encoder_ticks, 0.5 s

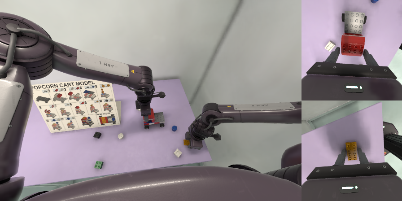R joints 85 66 -124 126 -58 -24 68, 293 -255 13, 0 0 -100, -97 24 0, 38. L joints 110 1 -127 93 -52 18 -87, 451 -18 117, 0 0 -100, -100 -2 0, 75. Torso joints 722. Base. Camera 129 -11 665, 60 -7 -80, -12 -99 0
3012,2793,634,3482,1388,1777,2823,38,3305,2058,604,3108,1452,2255,1056,75,722,0,0,2048

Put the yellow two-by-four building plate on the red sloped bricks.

3038,2808,650,3512,1348,1793,2841,18,3331,2071,620,3129,1438,2269,1061,75,722,0,0,2048
